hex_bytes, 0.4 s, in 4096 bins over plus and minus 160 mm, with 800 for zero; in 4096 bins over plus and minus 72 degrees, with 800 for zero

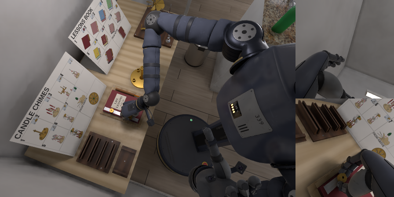R -47 846 226, 1 100 0, -99 0 -16, 14, tips 14 30 124, 24 59 125, 6 59 125, -10 42 57, -22 41 51. L 144 278 12, -30 -70 65, -11 70 70, 96, tips 15 12 123, 21 -106 124, 4 -106 125, -13 -107 122, -28 -104 102. Camera 898, 5 93 37, 100 -6 0

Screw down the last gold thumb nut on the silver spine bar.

7F1801802802800D48FFF80B82F7EC7FB7EC7FA8017E27EC7FB8117F5800800800800800800800800800000800800800800800800800800800800800800800800800
